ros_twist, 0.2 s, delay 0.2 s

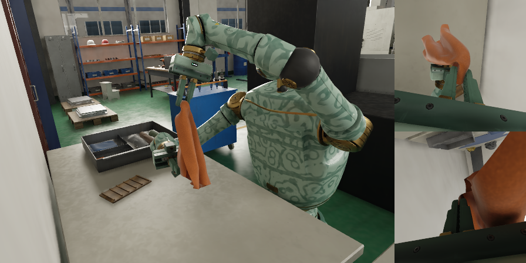R 574 25 226, 20 98 -1, -98 20 0, 2. L 534 4 413, 40 9 -91, 90 -22 37, 13. Base. Camera 868 639 570, -48 -82 -32, -85 53 -7

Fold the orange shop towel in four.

right_twist: {linear: {x: -0.001, y: -0.005, z: 0.007}, angular: {x: -0.06, y: 0.01, z: 0.00}}
right_gripper: {position: 0.000}
left_twist: {linear: {x: -0.001, y: 0.013, z: 0.001}, angular: {x: -0.03, y: 0.01, z: 0.00}}
left_gripper: {position: 0.004}
cmd_vel: {linear: {x: 0.000, y: 0.000}, angular: {z: 0.00}}
